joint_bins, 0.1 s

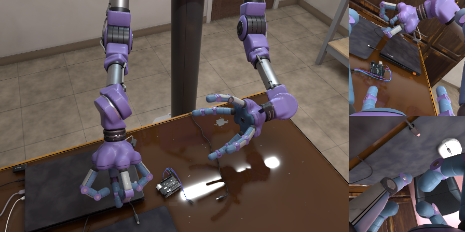R joints 36 11 65 28 -75 0, 838 -391 114, 61 -9 -79, 77 31 56, 15, tips 0 0 179, 34 0 132, 0 34 132, -34 0 132. L joints 28 -7 57 -121 90 -136, 689 -82 187, 19 -98 1, -25 -4 97, 195, tips 0 110 179, 110 0 179, 0 -110 179, -110 0 179. Camera 1271 -327 904, -67 14 -73, 20 98 1

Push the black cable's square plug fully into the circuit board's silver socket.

141 125 108 127 124 128 19 128 128 128 128 128 128 128 128 128 128 128 128 129 128 127 128 128 127 255 128 128 128 128 128 128 128 128 128 128 128 128
